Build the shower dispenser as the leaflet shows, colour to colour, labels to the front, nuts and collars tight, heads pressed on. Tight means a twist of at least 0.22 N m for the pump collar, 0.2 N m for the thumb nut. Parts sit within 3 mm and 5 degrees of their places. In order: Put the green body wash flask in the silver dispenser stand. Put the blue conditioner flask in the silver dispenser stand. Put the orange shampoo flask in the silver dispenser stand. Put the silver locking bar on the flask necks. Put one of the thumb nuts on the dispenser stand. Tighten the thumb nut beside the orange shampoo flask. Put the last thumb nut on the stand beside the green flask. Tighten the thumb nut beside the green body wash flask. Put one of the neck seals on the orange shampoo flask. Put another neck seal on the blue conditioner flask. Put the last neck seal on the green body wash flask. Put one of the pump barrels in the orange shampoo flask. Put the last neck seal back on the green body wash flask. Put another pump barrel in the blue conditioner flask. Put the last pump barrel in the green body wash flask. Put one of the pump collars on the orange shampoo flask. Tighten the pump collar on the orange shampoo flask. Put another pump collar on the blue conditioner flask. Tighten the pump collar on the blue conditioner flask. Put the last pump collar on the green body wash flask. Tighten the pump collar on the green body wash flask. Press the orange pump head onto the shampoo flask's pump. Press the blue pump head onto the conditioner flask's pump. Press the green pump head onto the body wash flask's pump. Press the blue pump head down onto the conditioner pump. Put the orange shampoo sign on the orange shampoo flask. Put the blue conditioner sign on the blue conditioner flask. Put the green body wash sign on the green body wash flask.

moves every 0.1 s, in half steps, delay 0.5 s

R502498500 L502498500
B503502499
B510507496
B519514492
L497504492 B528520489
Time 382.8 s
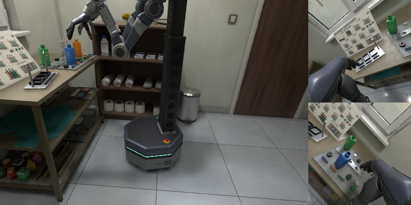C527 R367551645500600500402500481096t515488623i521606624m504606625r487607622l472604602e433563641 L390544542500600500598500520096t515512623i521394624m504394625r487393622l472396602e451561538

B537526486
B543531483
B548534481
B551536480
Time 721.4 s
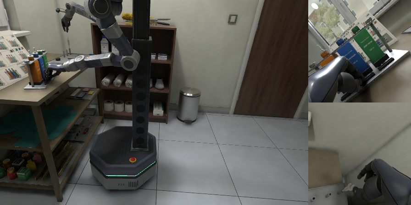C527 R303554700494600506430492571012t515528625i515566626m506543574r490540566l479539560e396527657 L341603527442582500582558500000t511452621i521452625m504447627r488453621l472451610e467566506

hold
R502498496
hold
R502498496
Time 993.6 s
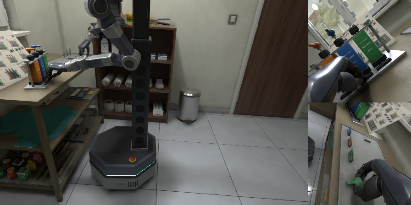C527 R351603665500600500442500419020t515531624i524566625m506565624r490540560l479540555e431526666 L343603528442581500581558500000t514451623i522444626m503449626r487453622l472451609e468565506

R480454408500494500500e497474506
R475458400500494500500t503521493r500502499e483478506
R475460400498494500500e477474506
R474460402498494500500
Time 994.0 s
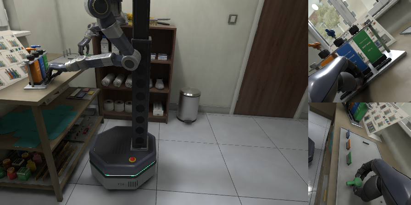C527 R350595662500600500443500418020t514530624i524565625m506565624r490541557l479540552e433521668 L343603528442581500581558500000t514451623i522444626m503449626r487453622l472451609e468565506

R474460402500494500500
R473460398500494500500e452476501
R475462398500494500500e443472498
R475462398500494500500e439474494
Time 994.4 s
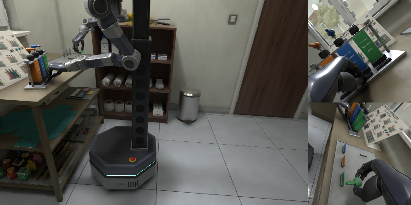C527 R346585642500600500446500416020t514530624i524565625m506565624r490542556l478541551e430515669 L343603528442581500581558500000t514451623i522444626m503449626r487453622l472451609e468565506

R475460396498494500500e435470491
R475460396498494500500e430470485
R475460396500494500500e423470478
R475460396500494502500e422472470
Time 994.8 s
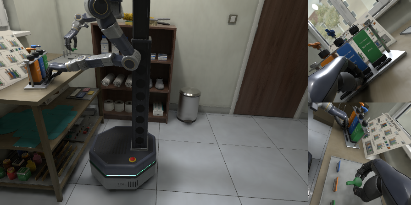C527 R340576620500600500450500413020t514530624i524565625m506565624r490543556l478541551e419509669 L343603528442581500581558500000t514451623i522444626m503449626r487453622l472451609e468565507

R477460398500494502500e424472466
R477460400500494500500e425470460
R475462400500494500500e422470448
R475464400498492500500e428474445
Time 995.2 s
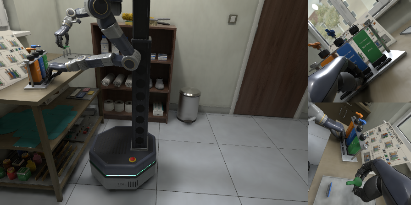C527 R335568597501600500454500411020t514530624i524565625m506565624r490543556l478541551e402502665 L343603528442581500581558500000t514451623i522444626m503449626r487453622l472451609e468565506

R478464402498492500500
R479466412500494500500
R480468424500494502500
R484472439e465484455
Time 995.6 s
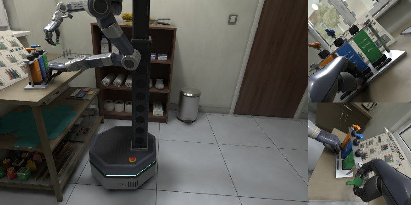C527 R330559575500600501458501409020t514530624i524565625m506565624r490543556l478541551e385495656 L343603528442581500581558500000t514451623i522444626m503449626r487453622l472451609e468565507

R489482453500496500500e474484463
R493490471e483494476
R497496486
hold
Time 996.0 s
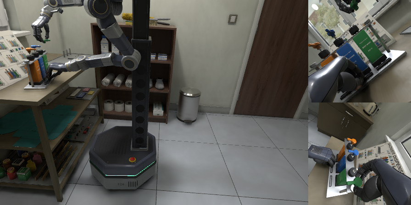C527 R325551555500600500463500407020t514530624i524565625m506565624r490543556l478541551e372491643 L343603528442581500581558500000t514451623i522444626m503449626r487453622l472451609e468565506

hold
hold
hold
hold
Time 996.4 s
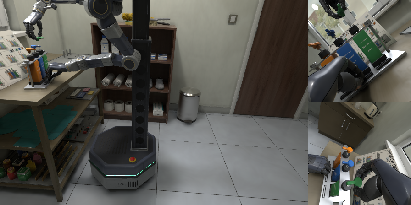C527 R322548547500600500466500406020t514530624i524565625m506565624r490543556l478541551e368489638 L343603528442581500581558500000t514451623i522444626m503449626r487453622l472451609e468565507

R502502498
hold
Rt504521493i498487496
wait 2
R502508498500502500500
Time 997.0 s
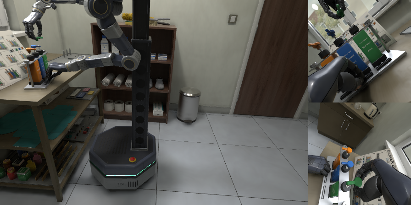C527 R322548546500600500466500406020t514530624i524565625m506565624r490543556l478541551e368490638 L343603528442581500581558500000t514451623i522444626m503449626r487453622l472451609e468565507

R504514498500504498500
R504518500502506498500
R502518498502506498500
R500518496500504498500
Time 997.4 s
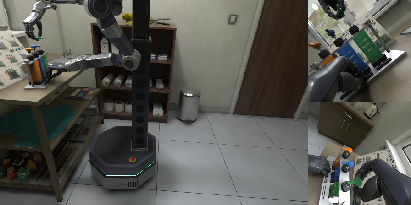C527 R322548546500600500466500406020t515530624i524565625m506565624r490543556l478541551e368490638 L343603528442581500581558500000t514451623i522444626m503449626r487453622l472451609e468565507

R500518496
R500516498
R500516498
R500510498
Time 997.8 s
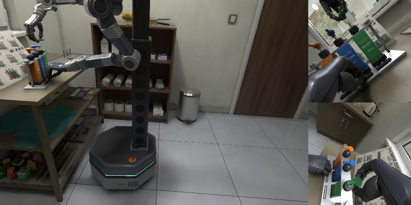C527 R323551546501600501462501408020t515530624i524565625m506565624r490543556l478541551e368490638 L343603528442581500581558500000t514451623i522444626m503449626r487453622l472451609e468565507

Rt502520493m500491497r499500500
hold
hold
R502504498502498500500t503528489i498484495m499488495
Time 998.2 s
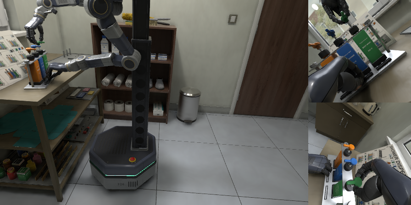C527 R323555546502600500461501408016t516532623i524564625m506563624r490543556l478541551e367492638 L343603528442581500581558500000t514451623i521446625m503449626r487453622l472451609e468565507

R502506500t503531487m499486494
R500510500i497483494
R500514500t504531487i496482494e500500500
R502518500
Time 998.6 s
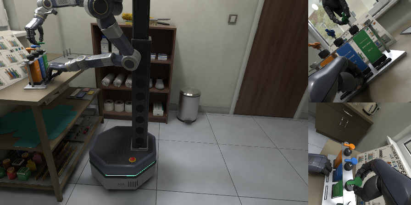C527 R323555546502600500461501408019t515531624i524565625m506564624r490543556l478541551e367493638 L343603528442581500581558500000t514451623i522445626m503449626r487453622l472451609e468565507

R502520500
R502520500
R500516500
hold
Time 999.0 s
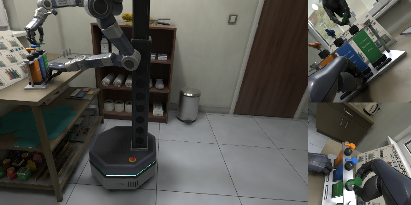C527 R323556546502600500462501408018t514531624i525565625m505564624r490543556l478541551e367493637 L343603528442581500581558500000t514451623i522445626m503449626r487453622l472451609e468565507

R502512500
R502506500
R502498500
R502494498
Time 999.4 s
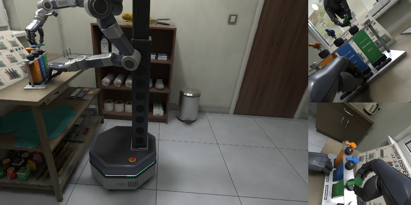C527 R323558546501600500462501408018t514531624i524565625m505564624r490543556l478541551e367493637 L343603528442581500581558500000t514451623i522445626m503449626r487453622l472451609e468565507

R500490498t505527489i497484494m501488495
R500490498t504522492i497487496m501491497l500501499
Rt505524491i497485495m501489496
Rt504527490i497484495m500488495
Rt504528489
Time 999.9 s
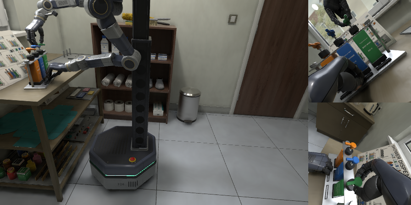C527 R323557546502600501462502408019t514531624i524565625m505564624r490543556l478541551e367493637 L343603528442581500581558500000t514451623i522445626m503449626r487453622l472451609e468565507

Rt503521493i498488496m500490496
R502496498t501507498i499496499m500497499
R502498498t500499500i500501500m500501500
Rt500498500i500502500m500502500
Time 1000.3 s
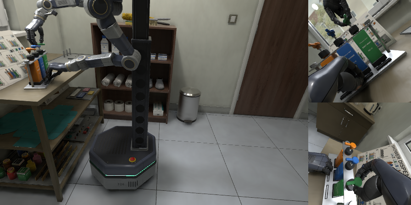C527 R323557546502600501462502407019t515530624i524565626m506565625r490543556l478542550e367493637 L343603528442582500582558500000t514451623i522445626m503449626r487453622l472451609e468565507

R502496498t500497500i500503500m500503500
R500484498500498500500t500496500i500504500m500504500
R500470498t500488500i500510500m500511500r500498504l500498503e502482498
R499456494t500490500i500508500m500508500r500499504l501497504
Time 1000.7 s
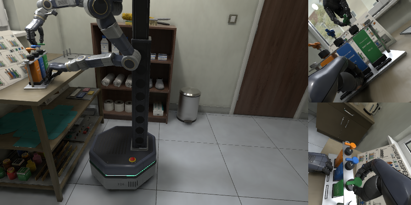C527 R323557546502600501462501408022t515529624i524566626m506566625r490543556l478542550e367493637 L343603528442582500582558500000t514451623i522445626m503449626r487453622l472451609e468565507

R502450484i500505499r500498507l500499504
R506466461500500502500l500499503
R510490441r500500504e480482462
R513502432r500500502l500500502e477484454
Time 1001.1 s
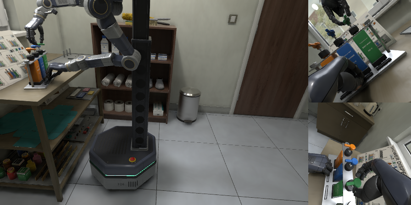C527 R323553546502600500463501407033t515524624i524572626m506571626r490542557l478542551e367491637 L343603528442581500581558500000t514451623i522445626m503449626r487453622l472451609e468565507

R509506437r500500502l501500502e479488456
R507514455498500502500
R505522473r500500502l501500502
R503516488
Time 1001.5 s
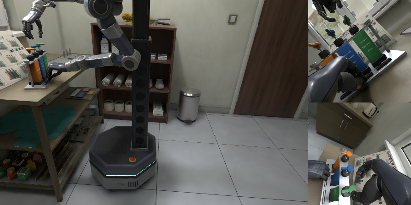C527 R325546539501600500463501407045t515517624i524577625m506577625r490540563l478540556e365486632 L343603528442581500581558500000t514451623i522445626m503449626r487453622l472451609e468565507

Rl500500502
hold
hold
R500510500
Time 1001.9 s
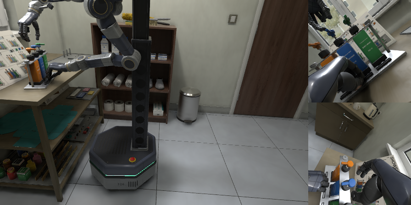C527 R326549529500600500463500407045t515517624i524577625m506577625r490540565l479539558e361486625 L343603528442581500581558500000t514451623i522445626m503449626r487453622l472451609e468565507

R502520500
R502524500
R500524498
R500518498
R500514500
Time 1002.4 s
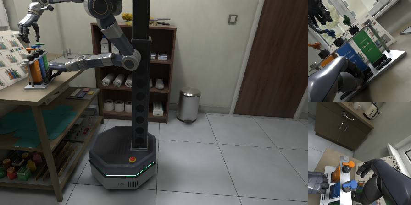C527 R326550528500600500463500407045t515517624i524577625m506577625r490541566l478539560e361486625 L343603528442581500581558500000t514451623i522445626m503449626r487453622l472451609e468565507

R502510500
R502506498
hold
hold
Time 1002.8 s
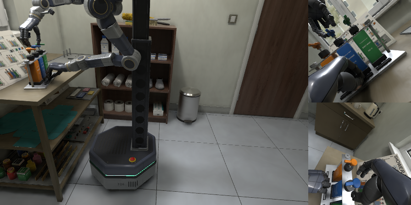C527 R326555528500600500463500407045t515517624i524577625m506577625r490541566l478539560e361489624 L343603528442581500581558500000t514451623i522445626m503449626r487453622l472451609e468565507

hold
Rt500508500i500492500m500491500
Rt500512500i500489500m500488500
Rt500511500i500489500m500488500
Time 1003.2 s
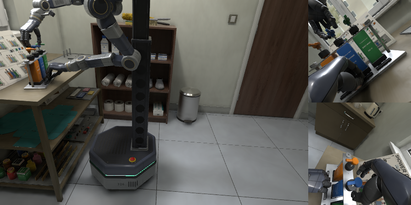C527 R327556528500600500463500407045t515517624i524577625m506577625r490541566l478539560e360490624 L343603528442581500581558500000t514451623i522445626m503449626r487453622l472451609e468565507

Rt500505500i500496500m500494499
Rt500499500i500496500m500499499
Rt501508498i499497499m500495498r500500499l501500499
Rt502520494i499492498m499490496r500500497l501500497
Rt503529489i498488496m499486494
Rt501521493i499491497m500489496r500500497
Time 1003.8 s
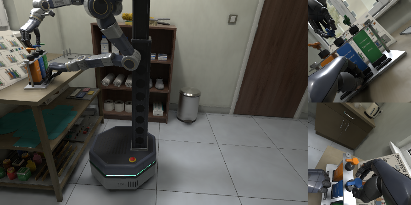C527 R327556528500600500463500407024t515527624i524566625m506565626r490541566l478539560e360490624 L343603528442581500581558500000t514451623i522445626m503449626r487453622l472451609e468565507

Ri498490497m500488496r500500497l501500498
Rt501519494l501500498
Rt501518495r500500497l500500498
Rt501516495i499492498m500490496r500500497l500500498
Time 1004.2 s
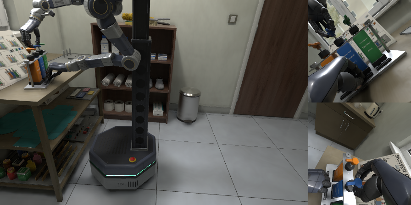C527 R327556528500600500463500407020t516529624i524564625m506564625r490540564l479540557e360490624 L343603528442581500581558500000t514451623i522445626m503449626r487453622l472451609e468565507

Rt501520493i499490497m500488495l500500498
R500504500t501522493r500501497l500501498
R500508500l500501498
R500510500r500501498e500496498
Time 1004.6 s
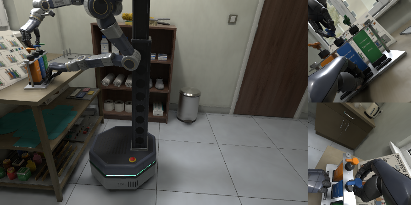C527 R327556528500600500463500407020t515529624i523564625m506564625r490540561l479540555e360490624 L343603528442581500581558500000t514451623i522445626m503449626r487453622l472451609e468565507

R500514500t502525491i498488496m499486494r500501498l500501499
R500514500t502528489i498487495m499485493l500501499
R500514502t503531487i498486495m499484493r500501499
Rr500502499
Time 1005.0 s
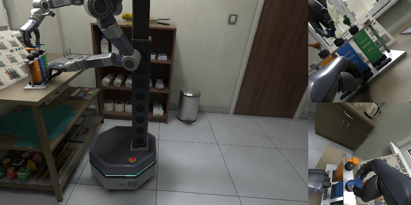C527 R327557528500600499463499407020t515529624i524564625m507564625r490541558l478540552e360490625 L343603528442581500581558500000t514451623i522445626m503449626r487453622l472451609e468565507

R502508502
R502502500
R500498500
R500492500
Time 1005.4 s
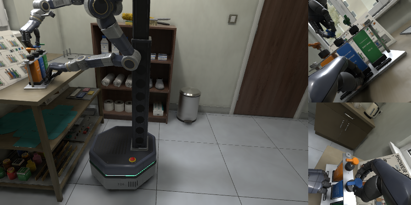C527 R326557528499600499463499407019t515529624i524563625m506564625r490542556l478542551e360490624 L343603528442581500581558500000t514451623i522445626m503449626r487453622l472451609e468565506

Rt501523492i498489497m500487495
R500492498t501521493i498489497
Rt501524491i498488496m499486494
Rt502526490i498487495m499484493
hold
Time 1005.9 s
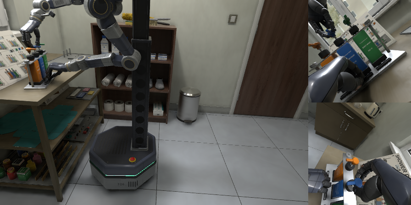C527 R327557528500600500463500407019t515530624i524563625m506564625r490543556l478542551e361489624 L343603528442581500581558500000t514451623i522445626m503449626r487453622l472451609e468565507

R502496498t501514496i499493498m500492497 L497498494
R502498498t500499500i500500501m501500500 L497476494e503496506
R502498500t500498500i500502500m500502500 L513454493e515492490
Rt500498500i500503500m500503500 L544444495t502497498r500496500l500496500e541478486
